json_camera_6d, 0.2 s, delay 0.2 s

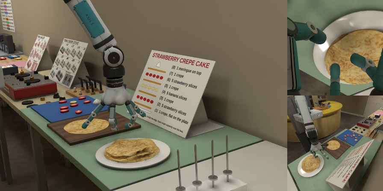R -88 110 1429, 6 96 26, 41 21 -89, 52, tips 0 -34 135, 113 -37 129, 20 27 135, -20 27 135, -112 -37 130. Base. Camera 544, -6 -96 -26
{"arm": {"position": [-0.088, 0.110, 1.429], "rotation": [0.912, -0.159, 0.378, 0.406, 0.213, -0.889], "gripper": 0.052, "thumb": [0.000, -0.034, 0.135], "index": [0.113, -0.037, 0.129], "middle": [0.020, 0.027, 0.135], "ring": [-0.020, 0.027, 0.135], "little": [-0.112, -0.037, 0.130]}, "base": [0.000, 0.000, 0.000]}

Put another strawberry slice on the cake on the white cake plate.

{"arm": {"position": [-0.137, 0.088, 1.517], "rotation": [0.928, -0.150, 0.342, 0.369, 0.224, -0.902], "gripper": 0.052, "thumb": [0.000, -0.034, 0.135], "index": [0.113, -0.037, 0.129], "middle": [0.020, 0.027, 0.135], "ring": [-0.019, 0.027, 0.134], "little": [-0.112, -0.037, 0.129]}, "base": [0.000, 0.000, 0.000]}
